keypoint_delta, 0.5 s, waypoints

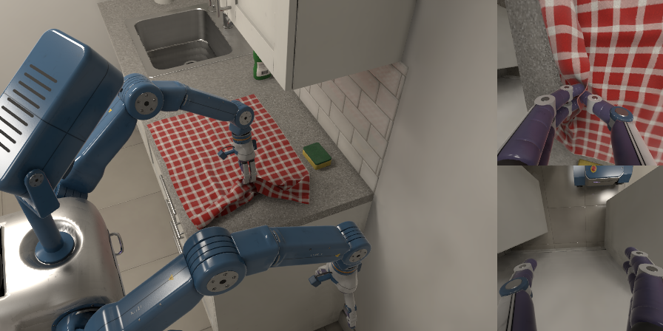R 202 1080 581, 0 100 0, -38 0 93, 126, tips 0 -75 146, 12 74 147, -12 74 147. L -22 1124 1024, 9 97 -22, -36 23 90, 0, tips 0 8 146, 12 -2 147, -12 -2 147. Camera 2095, -1 72 69, 100 2 0

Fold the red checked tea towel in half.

R500500500501500500501500500 L530502429490502520490506520t500482491i500515493m500514493
